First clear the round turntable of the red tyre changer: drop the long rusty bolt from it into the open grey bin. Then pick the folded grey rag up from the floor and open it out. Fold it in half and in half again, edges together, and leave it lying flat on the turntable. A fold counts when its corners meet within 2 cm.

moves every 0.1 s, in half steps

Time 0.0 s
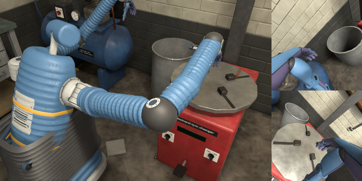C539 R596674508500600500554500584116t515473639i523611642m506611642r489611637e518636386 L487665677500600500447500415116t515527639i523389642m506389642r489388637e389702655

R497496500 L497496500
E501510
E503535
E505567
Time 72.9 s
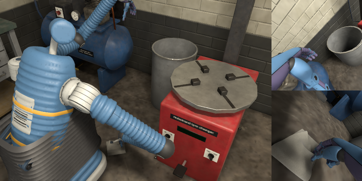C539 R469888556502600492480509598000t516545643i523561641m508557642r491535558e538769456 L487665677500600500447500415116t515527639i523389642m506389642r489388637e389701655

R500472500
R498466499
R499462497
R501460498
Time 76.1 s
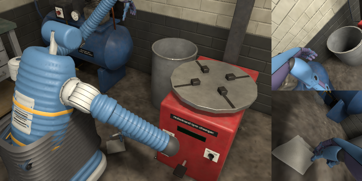C539 R469871556502600492480508598000t516545643i523561641m508557642r491536558e543761454 L487665677500600500447500415116t515527639i523389642m506389642r489388637e389701655

R501454502
R501452502
R501450504
R500450503503500500500e514478499
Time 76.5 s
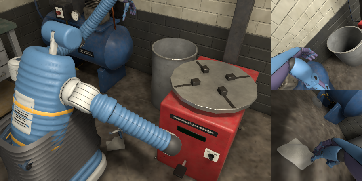C539 R469861556502600493480507598000t516545643i523561641m508557642r491536558e545757452 L487665677500600500447500415116t515527639i523389642m506389642r489388637e389701655

R501450502
R501452502
R500452503
R501456502501500502500
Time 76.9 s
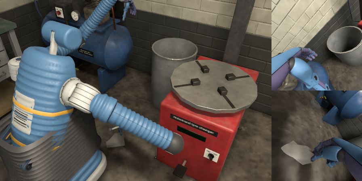C539 R469852557502600494480506598000t516545643i523561641m508557642r491536558e548753451 L487665676500600500447500415116t515527639i523389642m506389642r489388637e389701655

R504464502
R504474502
R501480502
R498488501502500499500
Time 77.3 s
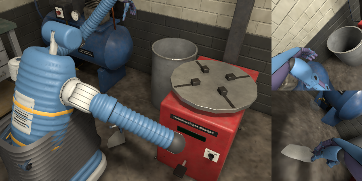C539 R470847557501600495481505598000t516545643i523561641m508557642r491536558e549750450 L487665677500600500447500415116t515527639i523389642m506389642r489388637e389701655

hold
R499498498
hold
hold
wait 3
